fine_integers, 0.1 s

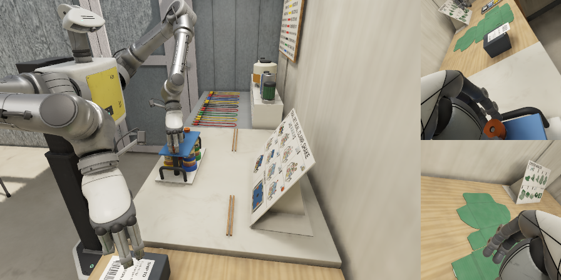R 487 -600 219, 0 0 -100, 57 -82 0, 40, tips 14 23 134, 26 79 135, 7 78 135, -11 44 71. L 419 -97 142, 2 1 -100, -32 95 0, 18, tips 16 -33 134, 27 -67 135, 5 -67 134, -11 -47 61. Base. Camera 686 -864 583, -13 88 -46, 99 14 -2
48701,-60014,21889,-29943,-9420,14,3973,1399,2261,13400,2608,7860,13545,657,7849,13493,-1121,4365,7120,41921,-9696,14172,-4997,30853,41,1799,1568,-3282,13365,2748,-6666,13525,537,-6735,13421,-1084,-4656,6052,0,0,0

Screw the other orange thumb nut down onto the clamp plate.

48678,-60083,21865,-29938,-9421,-12,4006,1373,2273,13398,2610,7874,13547,658,7847,13497,-1120,4377,7061,42026,-9805,14231,2481,31177,-137,310,1867,-6978,11667,2255,-4572,12626,619,-5123,12719,-1083,-4664,6053,5,3,4
